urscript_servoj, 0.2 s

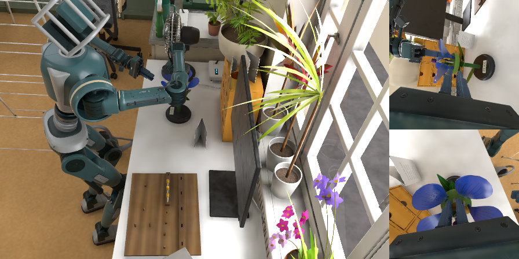R joints 90 15 -89 83 -91 91 -153, 487 -20 962, 1 0 -100, -66 75 0, 11. L joints 28 70 -60 130 -146 4 -67, 401 109 946, 54 -80 -24, -14 20 -97, 11. Torso joints 390. Base. Camera -127 -1315 2111, 35 61 -71, 89 -44 6
servoj([1.5631, 0.2649, -1.5447, 1.4500, -1.5850, 1.5889, -2.6771]) # right
rq_move(230) # right
servoj([0.4837, 1.2195, -1.0467, 2.2622, -2.5500, 0.0677, -1.1719]) # left
rq_move(229) # left
set_torso([0.390])
set_base([0.000, 0.000, 0.0000])

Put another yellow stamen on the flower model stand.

servoj([1.5618, 0.2651, -1.5456, 1.4508, -1.5863, 1.5874, -2.6765]) # right
rq_move(205) # right
set_base([0.000, 0.000, -0.0002])
